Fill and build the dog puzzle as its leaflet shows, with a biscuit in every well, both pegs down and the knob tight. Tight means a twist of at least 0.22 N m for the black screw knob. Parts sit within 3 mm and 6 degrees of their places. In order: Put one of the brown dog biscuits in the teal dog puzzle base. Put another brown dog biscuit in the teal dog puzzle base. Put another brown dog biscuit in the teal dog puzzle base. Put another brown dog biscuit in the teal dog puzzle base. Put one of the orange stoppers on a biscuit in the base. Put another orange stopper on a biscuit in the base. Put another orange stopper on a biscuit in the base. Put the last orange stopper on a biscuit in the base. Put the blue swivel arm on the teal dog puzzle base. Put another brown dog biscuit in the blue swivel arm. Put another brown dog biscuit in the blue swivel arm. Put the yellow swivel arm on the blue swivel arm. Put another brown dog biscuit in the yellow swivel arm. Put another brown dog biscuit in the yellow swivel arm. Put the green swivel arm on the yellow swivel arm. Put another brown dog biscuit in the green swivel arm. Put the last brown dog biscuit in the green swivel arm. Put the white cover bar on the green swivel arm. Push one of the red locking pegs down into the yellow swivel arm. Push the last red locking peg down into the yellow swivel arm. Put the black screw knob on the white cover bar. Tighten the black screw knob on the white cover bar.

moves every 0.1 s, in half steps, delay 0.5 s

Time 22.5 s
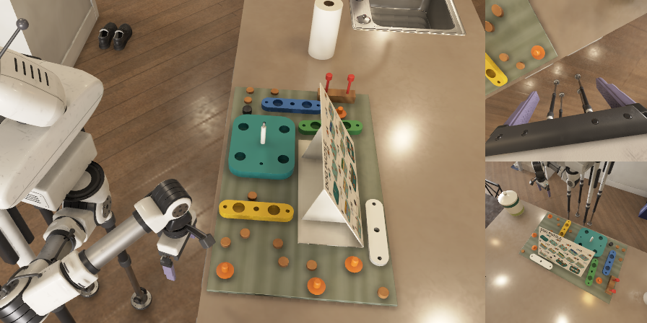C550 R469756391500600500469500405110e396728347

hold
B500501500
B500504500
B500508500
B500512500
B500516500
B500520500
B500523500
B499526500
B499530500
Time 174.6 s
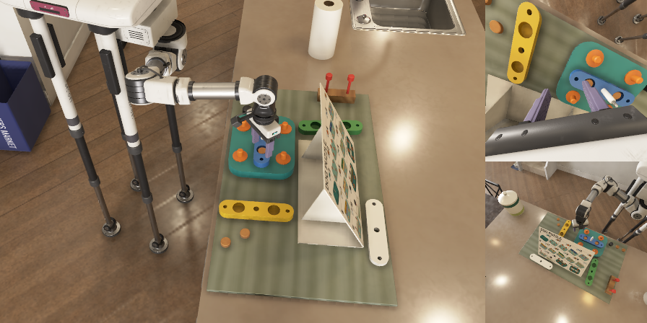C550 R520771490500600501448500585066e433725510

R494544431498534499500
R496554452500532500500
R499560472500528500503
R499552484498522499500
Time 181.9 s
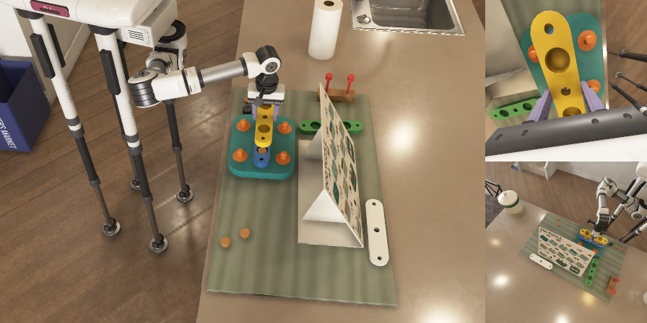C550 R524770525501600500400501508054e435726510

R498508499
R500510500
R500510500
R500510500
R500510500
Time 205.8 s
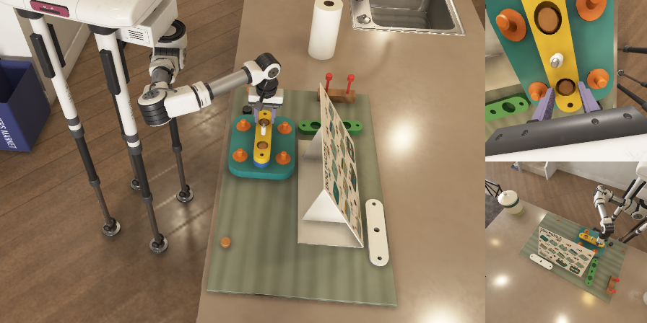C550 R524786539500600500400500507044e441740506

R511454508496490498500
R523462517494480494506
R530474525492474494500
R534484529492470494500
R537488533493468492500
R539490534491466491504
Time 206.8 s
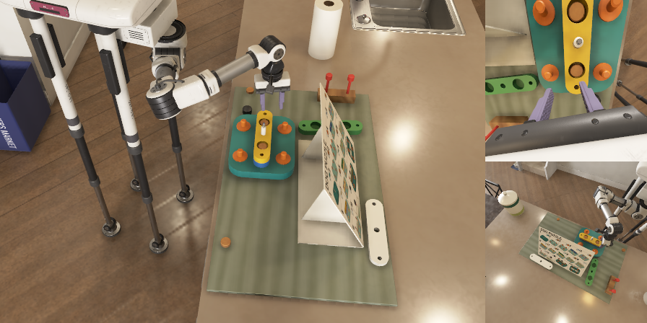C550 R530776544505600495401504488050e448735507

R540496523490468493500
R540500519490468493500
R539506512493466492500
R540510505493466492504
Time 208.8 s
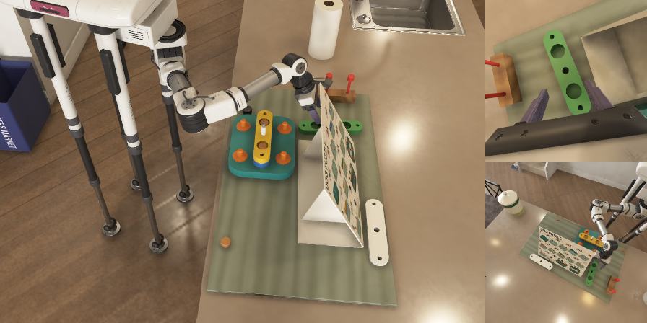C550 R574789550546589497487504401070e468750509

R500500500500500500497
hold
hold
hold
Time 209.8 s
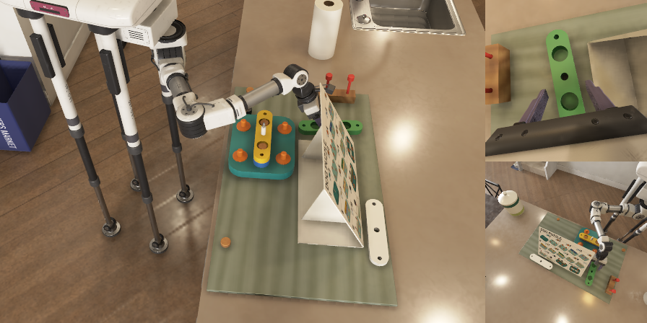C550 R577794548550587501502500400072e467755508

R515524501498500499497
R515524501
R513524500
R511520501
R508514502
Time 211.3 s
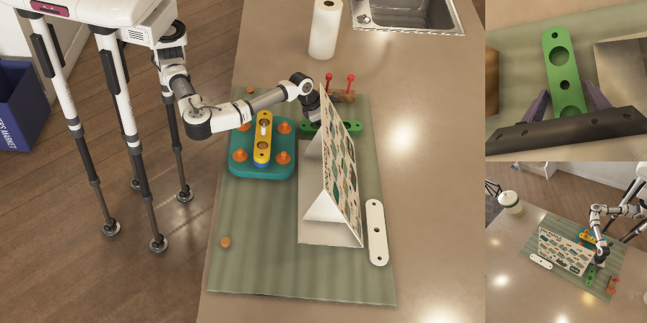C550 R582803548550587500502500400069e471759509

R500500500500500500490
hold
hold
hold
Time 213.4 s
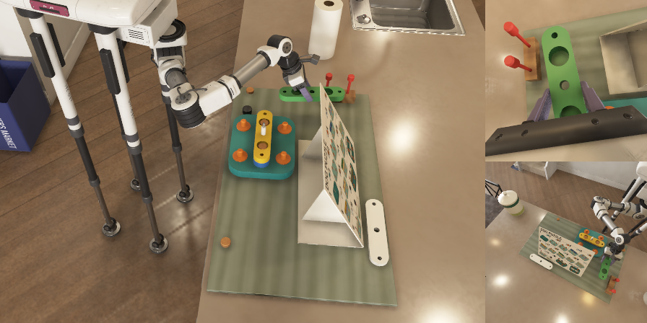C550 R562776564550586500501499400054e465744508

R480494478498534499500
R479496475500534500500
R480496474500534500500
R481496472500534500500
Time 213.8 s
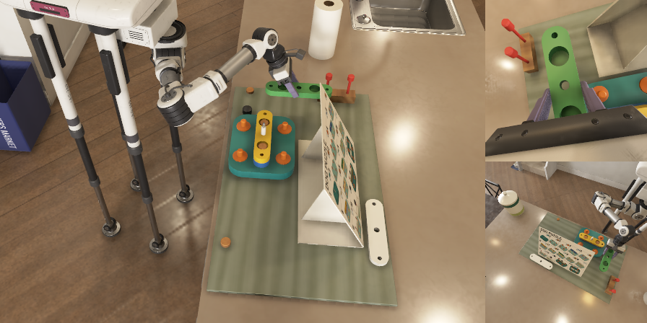C550 R551770561549587495490500401054e456741507

R481498472500534500500
R479498471500534500500
R478496473498534499500
R478496473498534499500
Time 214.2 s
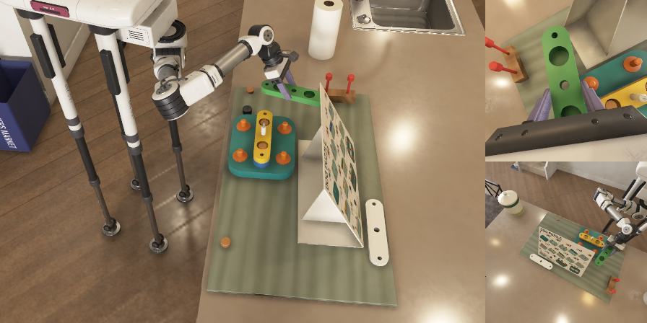C550 R547769556546587482464500407054e453736508

R478498473500534500500
R476496473500534500500
R476496473500536500500
R478494473500536500500e500486504
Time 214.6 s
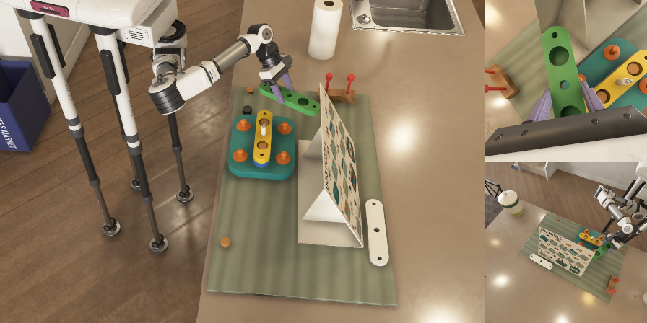C550 R542769549540587470441500419054e450731509

R478496473499534502500
R477496474499534502500
R476496476500534500500
R476496476500534500500
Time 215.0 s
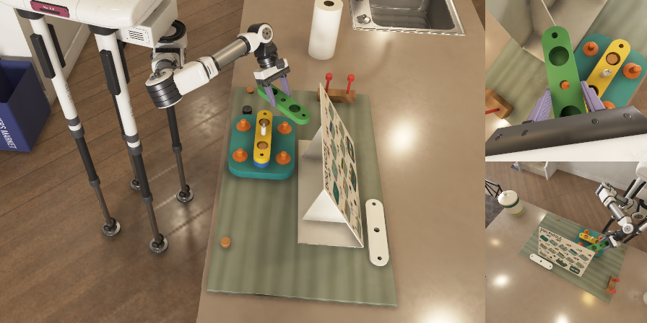C550 R537768544531586461422500437054e449726510

R476498476500534500500
R476498476498534499500
R477496474498534499500
R478496477500534500500
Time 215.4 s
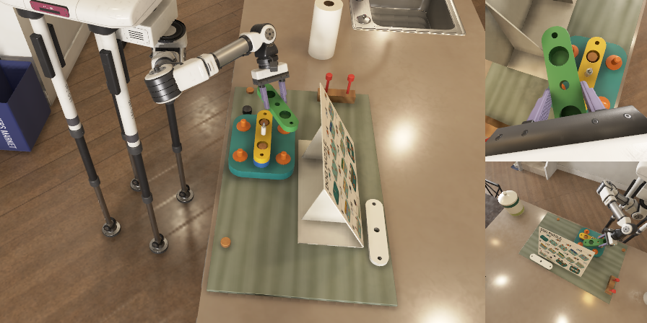C550 R533767538519587454408499460054e448723511

R482500479500532500500
R484506483500526500500
R490516485500514500500
R495524488
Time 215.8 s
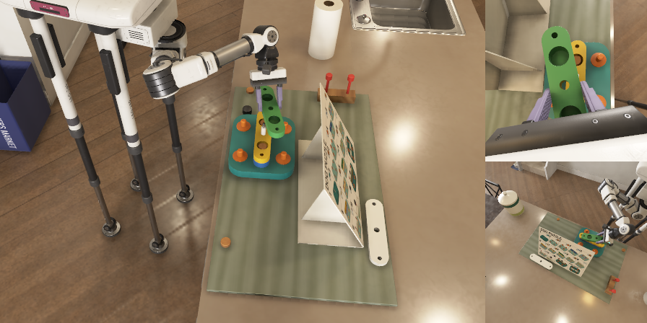C550 R527767532507586450401500485054e447720513

R498516495
hold
R500500500
hold
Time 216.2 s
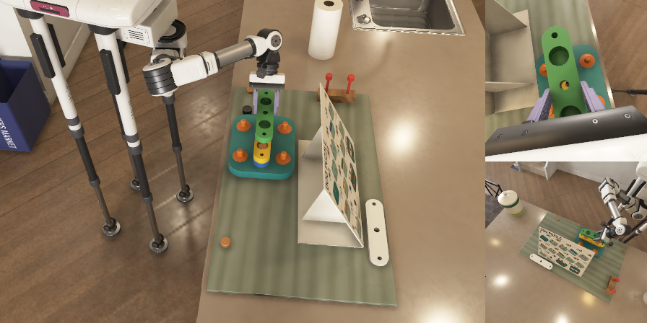C550 R524768528496586450400500507054e447718513

hold
hold
R500500500
R500504500
R498508499
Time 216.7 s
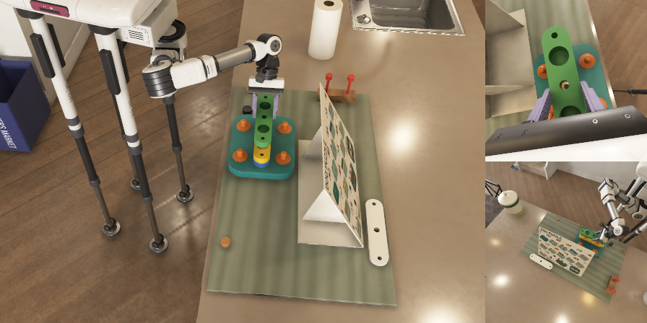C550 R523771527496586450400500507054e446720513

R500510500
R500510500
R500510500
R500510500
R500512500
R500512500
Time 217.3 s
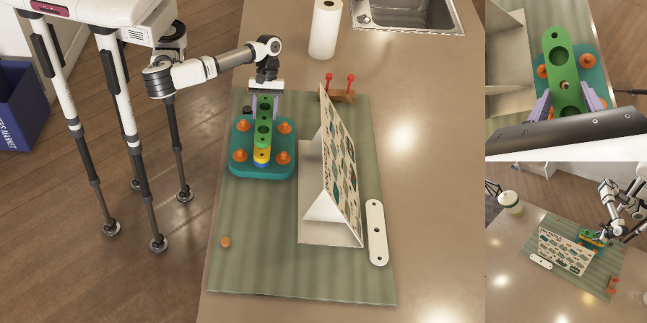C550 R523772526496586450400500507054e446720512

R500510500
R499510502
R499510502
R500510500
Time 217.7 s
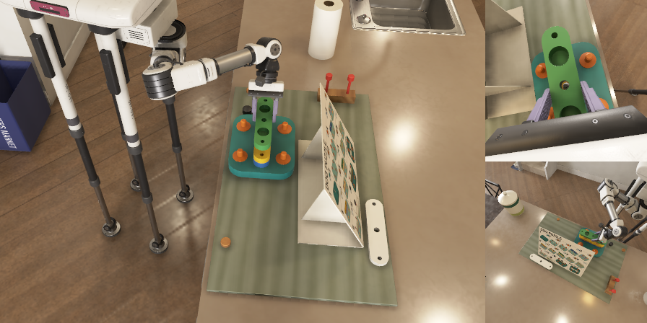C550 R523774526496586450400500507054e446721512

R500510500
R500510500
R500510500
R500510500
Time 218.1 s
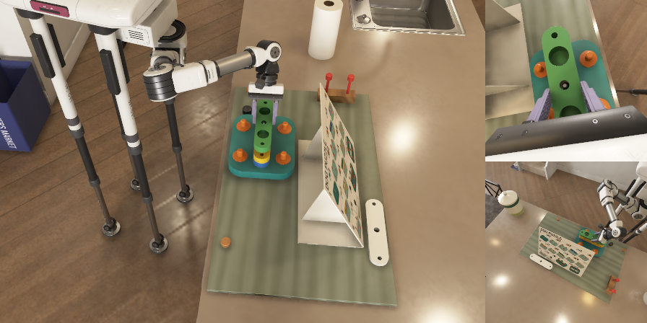C550 R523776526496586450400500507054e446722512

R500510500
R500510500
R500510500
R500510500
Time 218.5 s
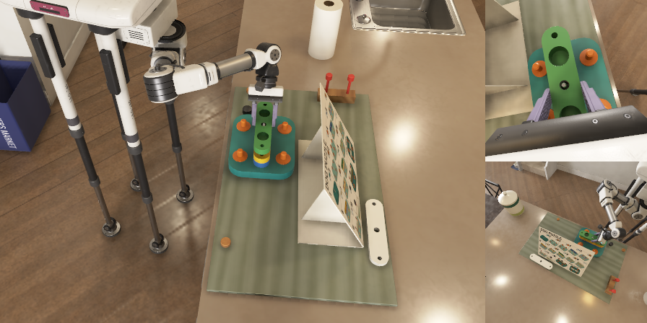C550 R523779526496586450400500507054e447723511

R500512500
R500512500
R500510500
R500506500
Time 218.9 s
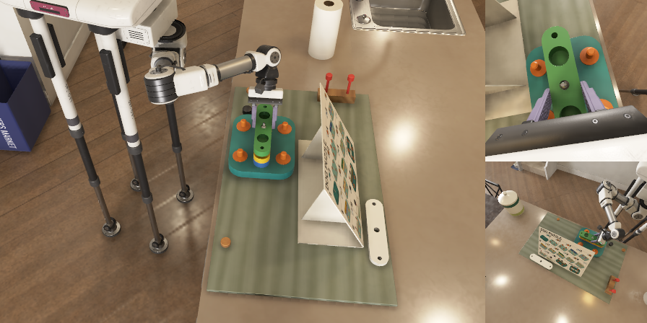C550 R523781526496586450400500507054e447724511

R500506500
R500500500
hold
hold
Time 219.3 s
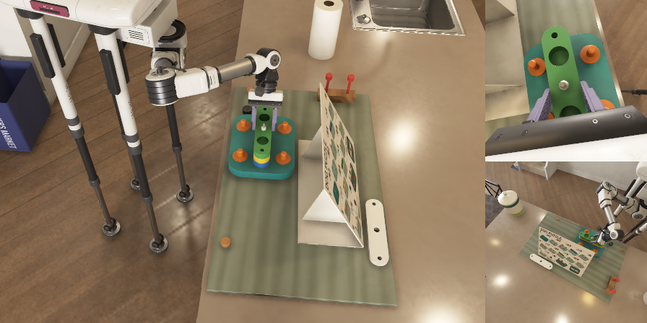C550 R523784526496586450400500507054e447725510

hold
hold
hold
R503500499
hold
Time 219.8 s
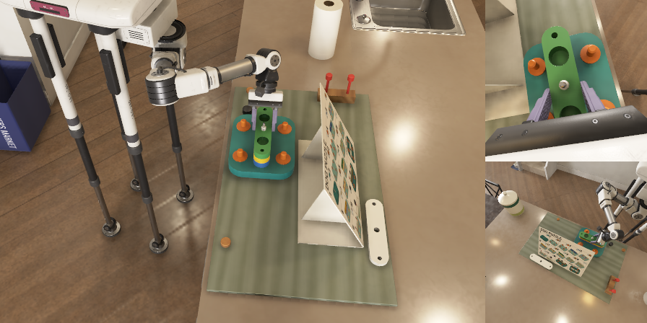C550 R523784526496586450400500507054e448725510

hold
hold
R500500500500500500516
hold
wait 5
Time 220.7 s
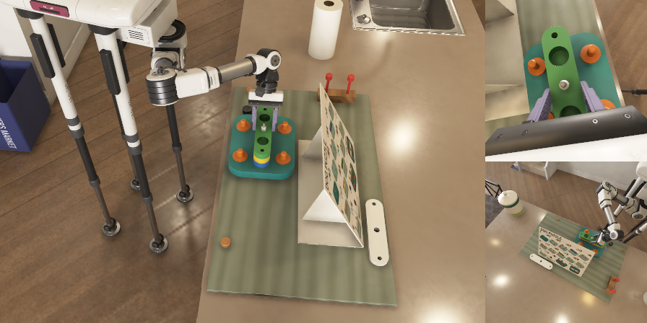C550 R523784526496586450400500507054e448725510

hold
R501480512
R502460526500500500503
R501450550504500500500
R498454572510500498496
R494472588516500499500
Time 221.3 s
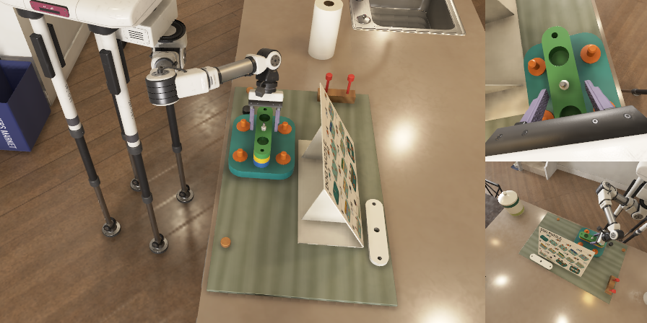C550 R523784526496586450400500507070e448725510

R491490597521500500490
R493498603523500499500
R492500604524500497496
R488506604526500498500
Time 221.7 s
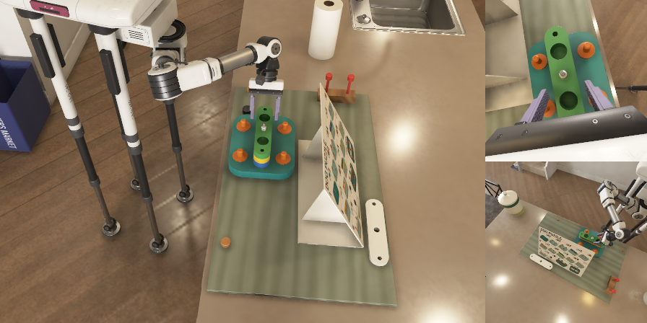C550 R523776534496588452400500507071e450722512

R484514603525500500497
R482522602525500500500
R481528599524500497497
R478536597524500497500
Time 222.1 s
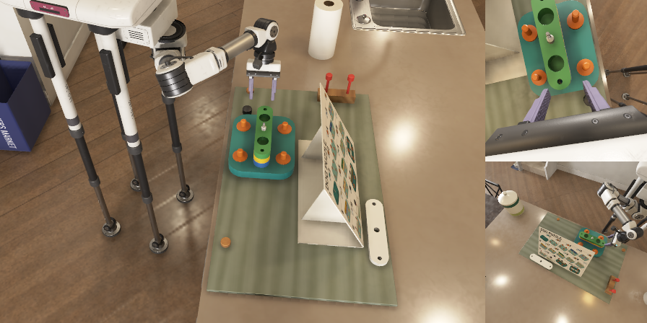C550 R522773556498594465400500507059e456720514

R477542594525500500497
R481558578521500500500
R488574557516500499500
R497580532510500498500
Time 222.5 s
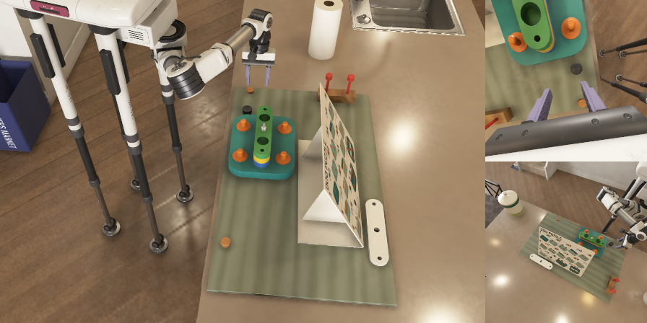C550 R518776578499598483400500507053e464722515

R501576512
R499562502
R500544500500500500503
R500522500
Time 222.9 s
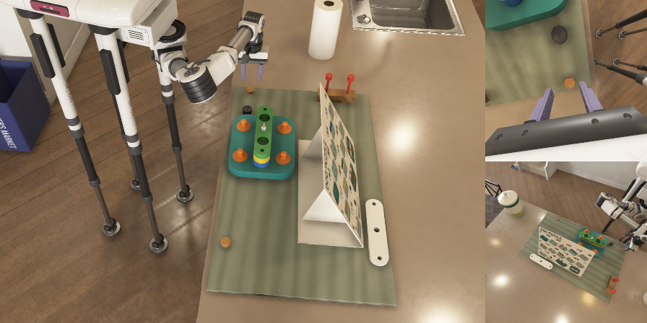C550 R513787596500600497400500507050e473727516

hold
R500500500500500500495
hold
hold
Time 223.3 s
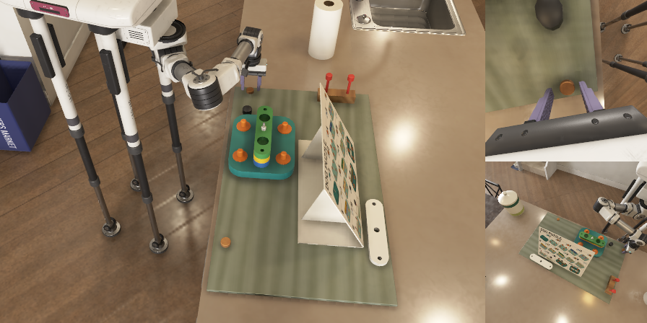C550 R513802599500600500400500507050e478733516

hold
hold
R500500500500500500497
hold
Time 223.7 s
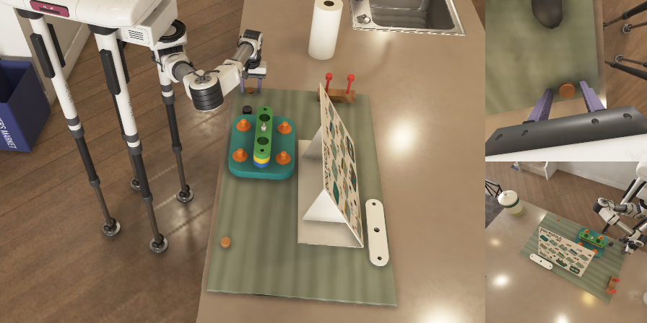C550 R513804599500600500400500507053e478734516

R500500500500500500497
hold
R500500500500500500497
hold
R500500500500500500497
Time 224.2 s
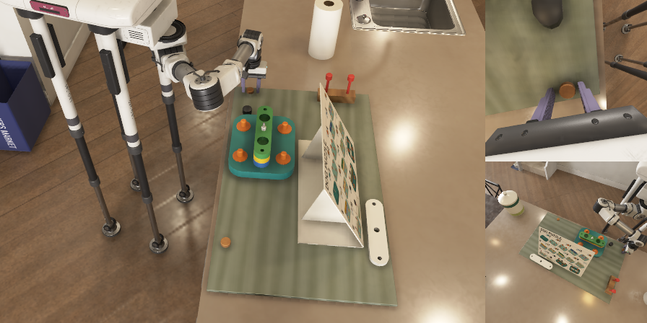C550 R513804599500600500400500507045e478734516

hold
R500500500500500500497
hold
R500500500500500500497
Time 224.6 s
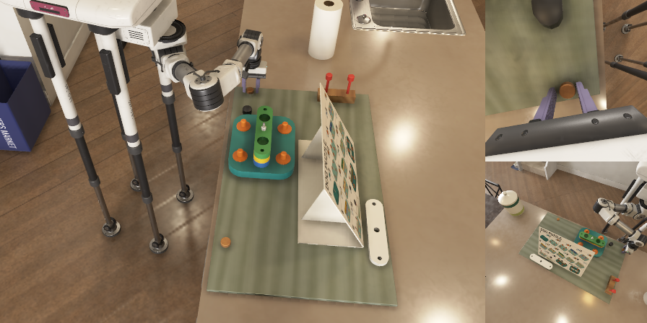C550 R513804599500600500400500507039e478734516

hold
R500500500500500500497
hold
R500500500500500500497
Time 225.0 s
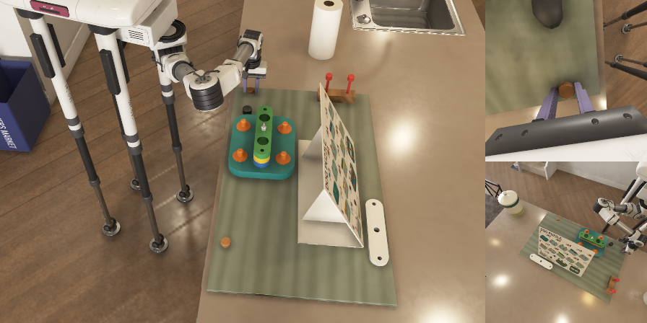C550 R513804599500600500400500507033e478734516

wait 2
R498476499
R496450498
R497428489
R501416478
R507424452
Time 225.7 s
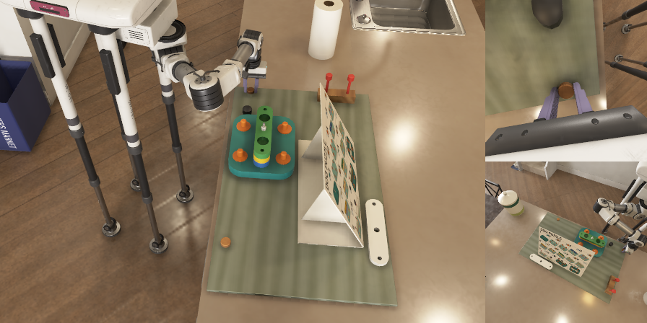C550 R513804599500600500400500507029e478734516

R513442428
R516454418
R518458415500500500500
R518460415
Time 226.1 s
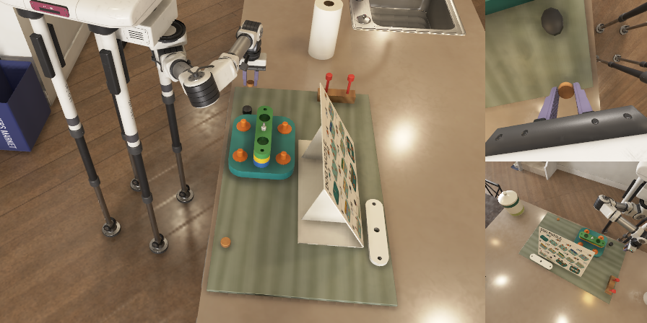C550 R513792597500600500400500507029e475731516

R519464413
R519472408
R517482405e447488497
R515492404e448486500
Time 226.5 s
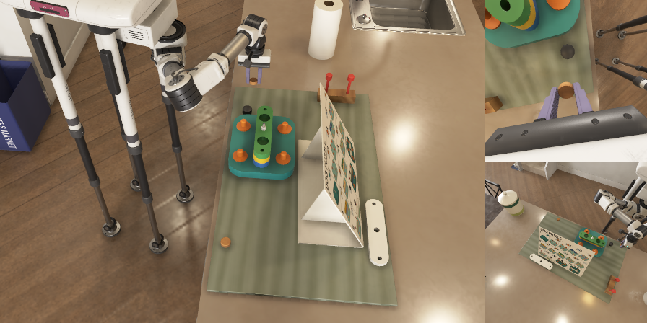C550 R516779582500600501400500507029e462730511

R512498405e461504497
R513506412e470508497
R511512424e471486503
R506522455e478488502
